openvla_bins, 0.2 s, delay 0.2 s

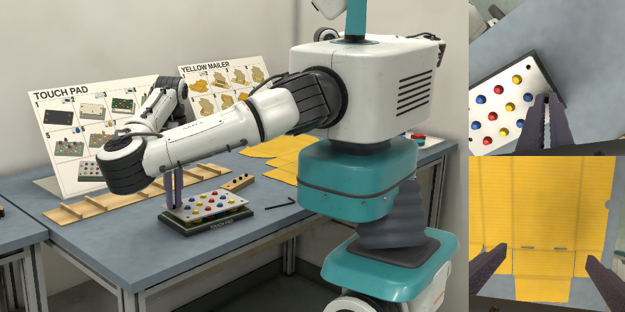R 261 -88 1606, 0 95 30, 61 24 -76, 126. L -139 105 1238, 0 95 30, -96 8 -28, 8. Base. Camera 1354, 0 -95 -30

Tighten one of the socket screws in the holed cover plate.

128 128 128 128 128 128 250 128 128 128 128 151 136 11 128 128 128
